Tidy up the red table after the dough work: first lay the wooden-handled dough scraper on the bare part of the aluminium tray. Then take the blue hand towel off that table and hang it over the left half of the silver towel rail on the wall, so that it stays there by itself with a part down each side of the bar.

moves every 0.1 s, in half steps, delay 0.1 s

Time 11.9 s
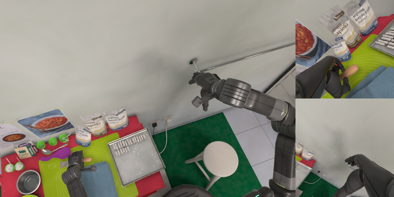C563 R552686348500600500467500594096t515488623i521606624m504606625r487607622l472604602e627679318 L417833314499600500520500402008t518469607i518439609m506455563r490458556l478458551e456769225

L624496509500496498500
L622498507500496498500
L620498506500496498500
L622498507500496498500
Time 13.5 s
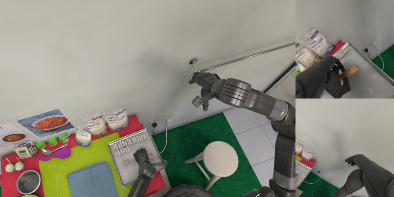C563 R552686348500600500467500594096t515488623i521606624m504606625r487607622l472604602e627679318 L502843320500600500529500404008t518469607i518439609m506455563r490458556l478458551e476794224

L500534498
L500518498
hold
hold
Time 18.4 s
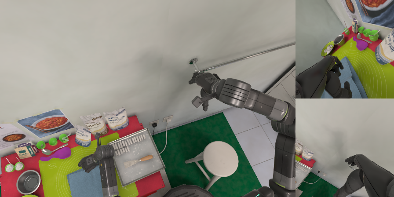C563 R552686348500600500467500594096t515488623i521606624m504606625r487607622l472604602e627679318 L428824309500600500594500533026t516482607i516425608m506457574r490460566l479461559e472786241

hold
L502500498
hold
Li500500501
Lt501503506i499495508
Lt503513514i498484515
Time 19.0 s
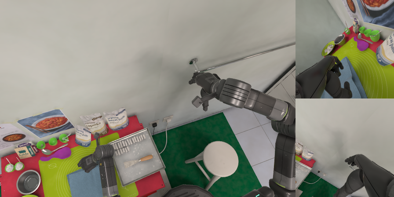C563 R552686348500600500467500594096t515488623i521606624m504606625r487607622l472604602e627679318 L428824309500600500594500533027t516482607i516424609m506457574r490460566l479461559e472786241

Lt500523516i499475514
Lt499526509
Lt499518502i501490500
Lt498507499i501496499
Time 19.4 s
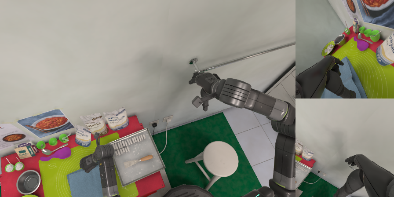C563 R552686348500600500467500594096t515488623i521606624m504606625r487607622l472604602e627679318 L428824309500600500594500533066t517508624i514398625m506457574r490460566l479461559e472786241

Lt498502499
hold
hold
hold
hold
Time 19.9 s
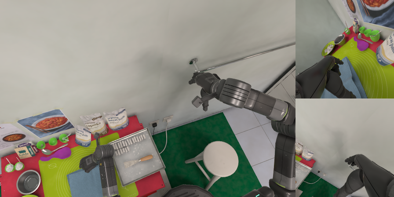C563 R552686348500600500467500594096t515488623i521606624m504606625r487607622l472604602e627679318 L428824309500600500594500533072t515512623i515394624m506457574r490460566l479461559e472786241

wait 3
L501512492t500491502i500502501
L502524484t500485502i500508502e495504481
L501532478t500483501i500511501e496506473
L501532478t500488500i500512500
L501534480500502500500t500489500i500511500
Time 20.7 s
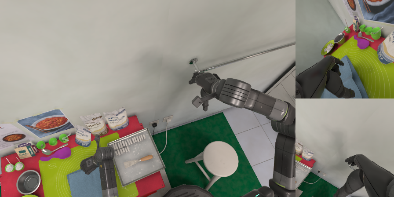C563 R552686348500600500467500594096t515488623i521606624m504606625r487607622l472604602e627679318 L428828306500600500594500533054t515498625i515403626m506457574r490460566l479461559e472787238

L503532482i500513500
L502530486t500492500i500504501
L501526492t500489499i500506500m500500498r500500498l500500498
L501526496t500499500i500503500m500500501r500500501l501500500
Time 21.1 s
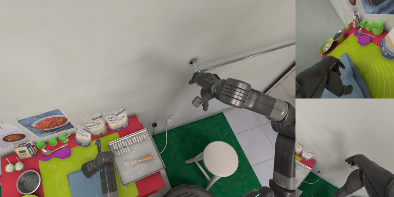C563 R552686348500600500467500594096t515488623i521606624m504606625r487607622l472604602e627679318 L428835303500600500595500532036t515487625i515417626m506457574r490460566l479461559e473789234

L503524496t500499500i500506500m500500499r499500500
L502524498t500505500i500501500m500500501r500500501l500500501
L502524498
L502524500502500500500
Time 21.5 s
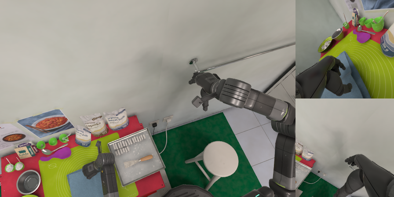C563 R552686348500600500467500594096t515488623i521606624m504606625r487607622l472604602e627679318 L428840302500600500595500532030t515484624i515421626m506457574r490460566l479461559e474790234

L502522498
L502514498
hold
hold
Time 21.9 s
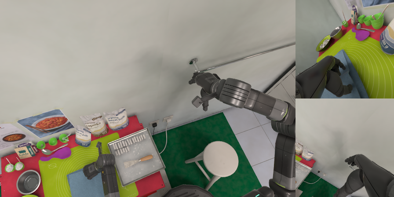C563 R552686348500600500467500594096t515488623i521606624m504606625r487607622l472604602e627679318 L428844302500600500595500532033t515486624i515420626m506457574r490460566l478461559e475791234

hold
Lt500495500i500505500
hold
Lt500495500i500505500
Lt500496500i500506499
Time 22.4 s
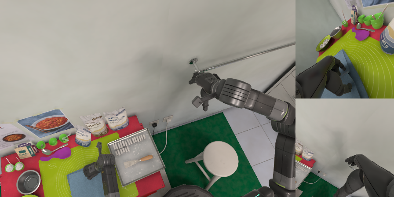C563 R552686348500600500467500594096t515488623i521606624m504606625r487607622l472604602e627679318 L428844302500600500595500532028t515483624i515424626m506457574r490460566l478461559e475791234

Lt500496500
Li500505500
Lt500496500
Li500504500
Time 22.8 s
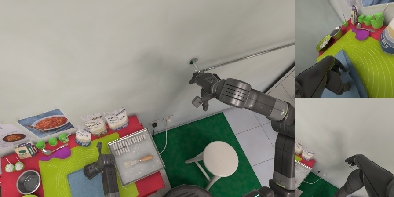C563 R552686348500600500467500594096t515488623i521606624m504606625r487607622l472604602e627679318 L428844302500600500595500532021t515479624i515430625m506457574r490460566l478461559e475791234

Lt500496500i500505500
Lt500496500i500505500
Lt500496500i500504500
Lt500496500i500505500
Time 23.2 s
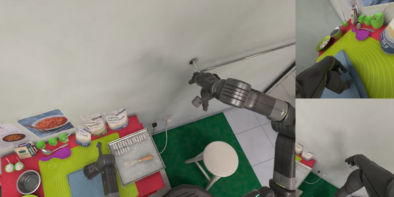C563 R552686348500600500467500594096t515488623i521606624m504606625r487607622l472604602e627679318 L428844302500600500595500532014t515474624i516435626m506457574r490460566l478461559e475791234

Lt500496500i500505500
Lt500496500i500505500
Lt500496500i501506500
Lt500496500i501506500
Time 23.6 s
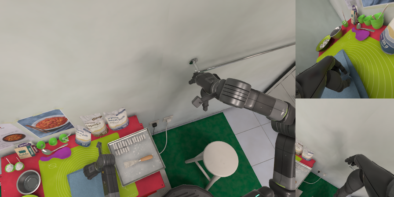C563 R552686348500600500467500594096t515488623i521606624m504606625r487607622l472604602e627679318 L428844302500600500595500532006t515469624i516440626m506457574r490460566l478461559e475791234

Lt500496500i501506500
Lt500495500i501506500
Lt500495500i501507499
Lt500494500i501508498
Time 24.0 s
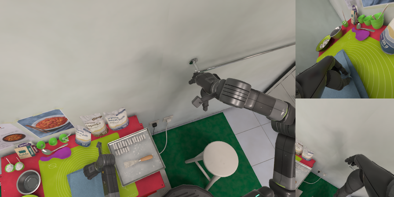C563 R552686348500600500467500594096t515488623i521606624m504606625r487607622l472604602e627679318 L428844302500600500595500532000t516466625i517445627m506457574r490460566l478461559e475791234

Lt500493500
Lt500496499i500504499
Lt501480493i503520492m500500498r500500499l500500499
Lt504465484i507534482m500500497r500500497l501500497
Lt506456475i510543472m500500497
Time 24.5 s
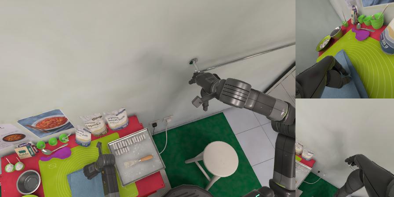C563 R552686348500600500467500594096t515488623i521606624m504606625r487607622l472604602e627679318 L428844302500600500595500532000t515464625i517448626m506456573r490460565l478461559e475791234

Li509542472m500500497r500500497l501499497
Lm500500497r500500497
Lm500500497r500500497l500500498
Lm500500497r500500497l500500498
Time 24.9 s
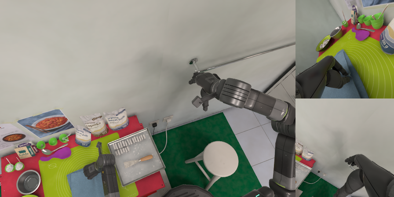C563 R552686348500600500467500594096t515488623i521606624m504606625r487607622l472604602e627679318 L428844302500600500595500532000t515463625i517448626m506456570r490460562l479460556e475791234

Lm500500497l500500498
Lm500500497r500499497l500499498
L500498500m500500497l500499498
L500482500
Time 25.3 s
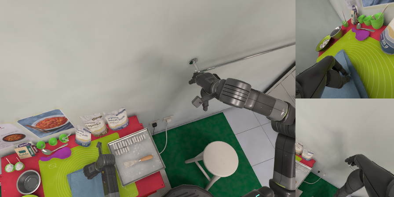C563 R552686348500600500467500594096t515488623i521606624m504606625r487607622l472604602e627679318 L428844302500600500595500532000t515463625i517448626m506456566r490460559l479460553e475791234

L500460500m500499498r499499499l500499499
L502436500500504500500l500499499
L502420500500510500500m500499499r500499499
L502416500502522500500r500499499e467474475
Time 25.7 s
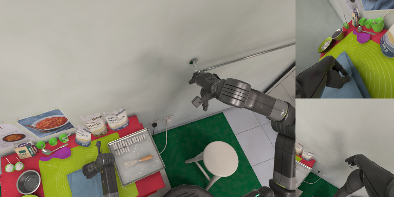C563 R552686348500600500467500594096t515488623i521606624m504606625r487607622l472604602e627679318 L428837302500600500595500531000t515463625i517449626m506456563r490458557l478458551e474790234

L500422500504532499500r500498499
L500426500506538499500
L500428500506540499500
L502428502506540499500
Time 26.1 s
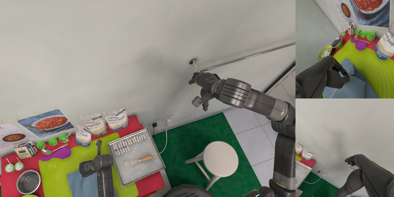C563 R552686348500600500467500594096t515488623i521606624m504606625r487607622l472604602e627679318 L428821303500600503599499512000t515463625i517449626m506455563r490457556l478458551e467785227

L502430502506540499500
L500428502506540499500
L500428500506540499500
L500428500506540499500e472458469
